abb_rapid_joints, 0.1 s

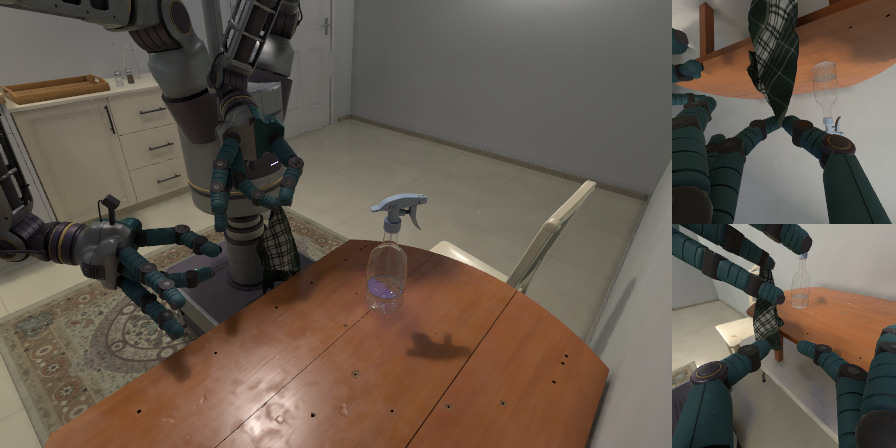R joints 59 54 -12 106 -111 -79 92, 492 -428 860, 67 71 -21, 72 -69 0, 46, tips 0 -39 232, 37 160 210, 0 35 235, -37 161 210. L joints -36 62 15 131 -141 75 60, 565 -278 984, 83 -29 -47, 36 93 6, 0, tips 0 12 233, 37 -124 233, 0 -15 237, -37 -124 233. Torso joints 120. Camera 1115 -720 1354, -56 64 -53, 74 67 2
T_ROB_R: MoveAbsJ [58.6,54.1,-11.8,106.4,-110.6,-79.4,91.5], vmax, fine, tool0;
T_ROB_R: g_MoveTo 45.7;
T_ROB_R: Set_thumb [0.0,-38.7,232.0];
T_ROB_R: Set_index [36.8,160.2,210.3];
T_ROB_R: Set_middle [0.0,35.4,234.6];
T_ROB_R: Set_ring [-36.8,161.0,209.6];
T_ROB_L: MoveAbsJ [-35.9,61.6,15.3,131.3,-141.5,75.0,59.6], vmax, fine, tool0;
T_ROB_L: g_MoveTo 0.0;
T_ROB_L: Set_thumb [0.0,11.8,232.9];
T_ROB_L: Set_index [36.8,-124.3,232.5];
T_ROB_L: Set_middle [0.0,-15.5,236.8];
T_ROB_L: Set_ring [-36.8,-124.2,232.6];
Set_torso [120.3];

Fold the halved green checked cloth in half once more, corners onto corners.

T_ROB_R: g_MoveTo 45.8;
T_ROB_R: Set_thumb [0.0,-38.8,232.0];
T_ROB_R: Set_index [36.9,165.2,205.3];
T_ROB_R: Set_middle [0.0,35.4,234.5];
T_ROB_R: Set_ring [-36.9,165.5,205.2];
T_ROB_L: g_MoveTo 0.2;
T_ROB_L: Set_thumb [0.0,3.5,229.8];
T_ROB_L: Set_index [36.9,-123.4,232.4];
T_ROB_L: Set_middle [0.0,-0.4,230.7];
T_ROB_L: Set_ring [-36.9,-123.5,232.5];
